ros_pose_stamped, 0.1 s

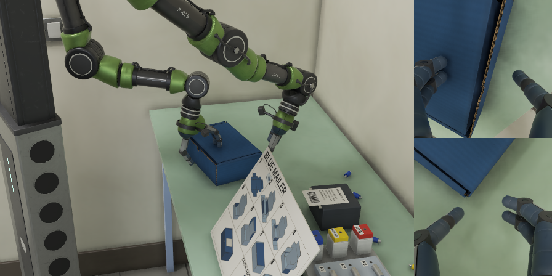R 592 -145 98, -5 38 -92, 77 60 21, 52, tips 0 -35 145, 12 34 146, -12 34 147. L 413 -26 71, 35 -4 -94, -94 -2 -35, 90, tips 0 50 145, 12 -56 146, -12 -57 146. Base. Camera -459 -1439 1043, 47 74 -48, 85 -53 0
right_pose: {position: {x: 0.5917, y: -0.1446, z: 0.0976}, orientation: {x: -0.413, y: -0.890, z: -0.164, w: 0.103}}
right_gripper: {position: 0.0519}
right_thumb: {thumb_x: 0.0000, thumb_y: -0.0351, thumb_z: 0.1455}
right_index: {index_x: 0.0115, index_y: 0.0338, index_z: 0.1462}
right_middle: {middle_x: -0.0115, middle_y: 0.0339, middle_z: 0.1468}
left_pose: {position: {x: 0.4133, y: -0.0259, z: 0.0714}, orientation: {x: -0.699, y: 0.692, z: -0.142, w: 0.111}}
left_gripper: {position: 0.0897}
left_thumb: {thumb_x: 0.0000, thumb_y: 0.0502, thumb_z: 0.1455}
left_index: {index_x: 0.0115, index_y: -0.0557, index_z: 0.1458}
left_middle: {middle_x: -0.0115, middle_y: -0.0574, middle_z: 0.1457}
base: {forward: 0.0000, left: 0.0000, turn_left: 0.000}

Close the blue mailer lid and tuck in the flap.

right_pose: {position: {x: 0.5907, y: -0.1438, z: 0.0980}, orientation: {x: -0.411, y: -0.893, z: -0.156, w: 0.102}}
right_gripper: {position: 0.0522}
right_thumb: {thumb_x: 0.0000, thumb_y: -0.0354, thumb_z: 0.1455}
right_index: {index_x: 0.0115, index_y: 0.0335, index_z: 0.1463}
right_middle: {middle_x: -0.0115, middle_y: 0.0343, middle_z: 0.1468}
left_pose: {position: {x: 0.4133, y: -0.0250, z: 0.0684}, orientation: {x: -0.699, y: 0.693, z: -0.140, w: 0.110}}
left_gripper: {position: 0.0923}
left_thumb: {thumb_x: 0.0000, thumb_y: 0.0502, thumb_z: 0.1458}
left_index: {index_x: 0.0115, index_y: -0.0577, index_z: 0.1458}
left_middle: {middle_x: -0.0115, middle_y: -0.0584, middle_z: 0.1457}
